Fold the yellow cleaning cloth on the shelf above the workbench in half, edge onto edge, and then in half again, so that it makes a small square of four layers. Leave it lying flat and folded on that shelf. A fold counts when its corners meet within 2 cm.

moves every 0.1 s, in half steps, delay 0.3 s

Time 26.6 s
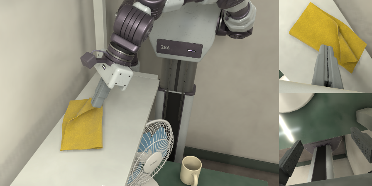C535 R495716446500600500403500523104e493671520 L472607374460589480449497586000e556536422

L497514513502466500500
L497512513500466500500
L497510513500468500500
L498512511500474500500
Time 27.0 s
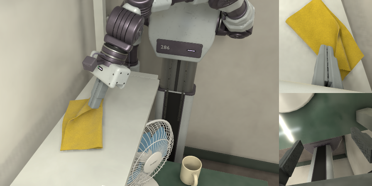C535 R495716446500600500403500523104e493671520 L470610376466590472428495570000e551537424

L501522506500486500500
L503532503
L504530501
L504524501
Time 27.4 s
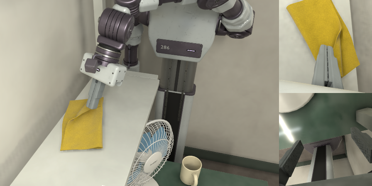C535 R495716446500600500403500523104e493671520 L469613379472590465416495553000e546539427

L504516501
L503510503
L505502503
L507498502500500500514
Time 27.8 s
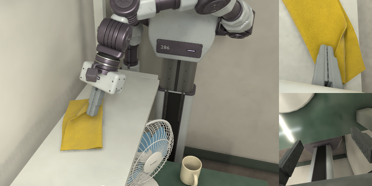C535 R495716446500600500403500523104e493671520 L469619378473590465415495553000e546542425

L508496500500500500513
L508494500500500500524
L509494502
L509496502500500500521
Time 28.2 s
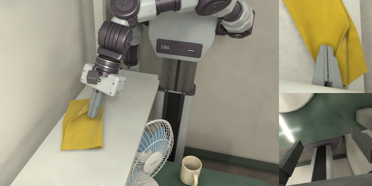C535 R495716446500600500403500523104e493671520 L470620378473590465415495553002e547542425

L509496502
L508498500502500500514
L506498501
L508496500500498502517
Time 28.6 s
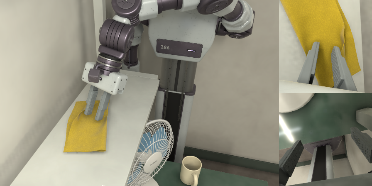C535 R495716446500600500403500523104e493671520 L471618378473590465415495553034e548541424

L509496502
L509496502500500500517
L509498502
L506496501500500500517
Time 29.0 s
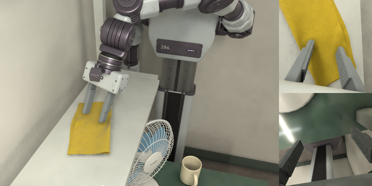C535 R495716446500600500403500523104e493671520 L471617378473590465415494552052e549540424

L506496501
L504494501
L502486501
L502470501
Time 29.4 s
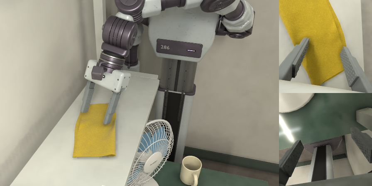C535 R495716446500600500403500523104e493671520 L472616378473590465415495553073e549539424

L503452503
L503446505
L503462505
hold
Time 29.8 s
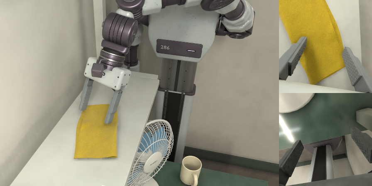C535 R495716446500600500403500523104e493671520 L472612378473590465415495553076e550537426

hold
L504498499
hold
hold
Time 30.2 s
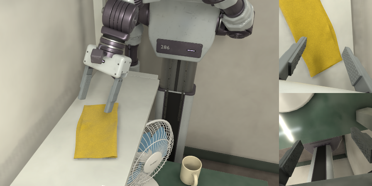C535 R495716446500600500403500523104e493671520 L472606378473590465415495553076e550535427

L503496503
hold
hold
L504498501
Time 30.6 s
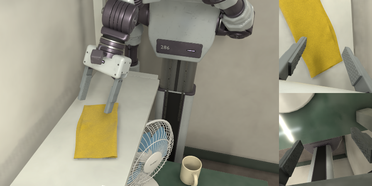C535 R495716446500600500403500523104e493671520 L473606378473590465415495553076e550535427

hold
hold
L504500501500510500508
L506502499500518500500
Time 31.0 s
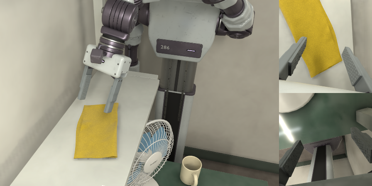C535 R495716446500600500403500523104e493671520 L473606378473590465415495553076e550535427

L509504494498526500500
L510504489498532500500
L510504489498534499500
L510504491498534499500
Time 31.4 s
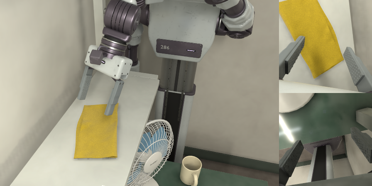C535 R495716446500600500403500523104e493671520 L473606377469590468422495562084e553535425

L509504494498534499500
L511504493498534500500
L511504493498534500500
L512506491500536498500
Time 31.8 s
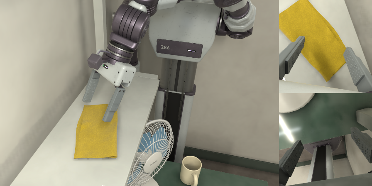C535 R495716446500600500403500523104e493671520 L474608375463590475440497580084e558535421

L510506491498534499500
L510504491498534500500
L511504493498534500500
L511504493498534499500
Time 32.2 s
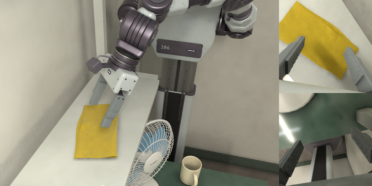C535 R495716446500600500403500523104e493671520 L476609372458590485465499594084e561537419

L511504493498532499500
L509506496500528500500
L508516498500516500500
L504524501
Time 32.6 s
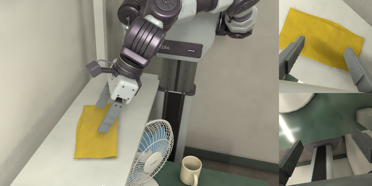C535 R495716446500600500403500523104e493671520 L478610371457590494486500599084e561539417

L502522501
L503518503
L503512503
L503508503
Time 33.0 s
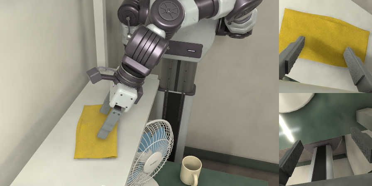C535 R495716446500600500403500523104e493671520 L478615370456590497493500600084e561542415

L500506502
L500508502500500500490
L499510502500500500490
L499512502500500500490
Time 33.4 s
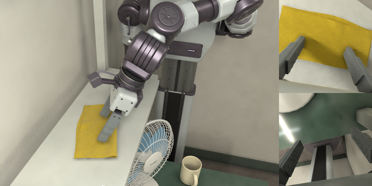C535 R495715446500600500403500523104e493671520 L478616370456590497493500600084e561543415

L499514502500500498490
L499514502500500498490
L499514502500500498490
L498516500500500500490
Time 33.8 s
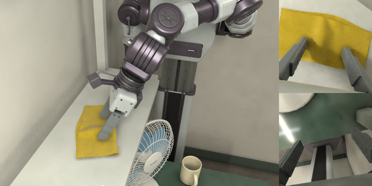C535 R495716446500600500403500523104e493671520 L478617370456590497493500600068e561544414

L498516500500500500490
L500516500500500498490
L500516500500500498490
L500516502500500498490
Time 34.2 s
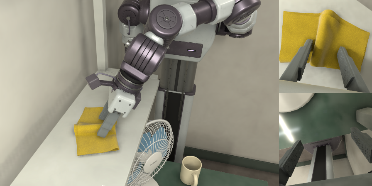C535 R495715446500600500403500523104e493671520 L477618370455589497494500600048e560545414

L500514502500500498490
L500512502500500498490
L502510501500498500490
L502508501500498500490
